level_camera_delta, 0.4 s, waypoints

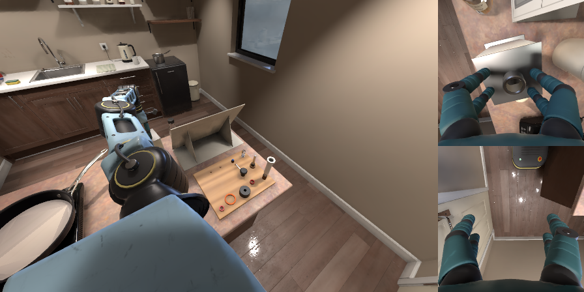R 495 294 -56, 0 100 0, -53 0 85, 112, tips 19 -66 131, 19 66 131, -19 66 131, -19 -66 131. L -393 508 600, 1 100 -9, 46 -8 -89, 62, tips 19 38 131, 19 -41 131, -19 -37 131, -19 37 131. Base. Head 58 45. Camera 1578, 0 71 71, 100 0 0

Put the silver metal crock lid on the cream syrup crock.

R499500502500500500500 L499480495500499500510t500504500i500496501m500496500r500505500 B500500500 E499500
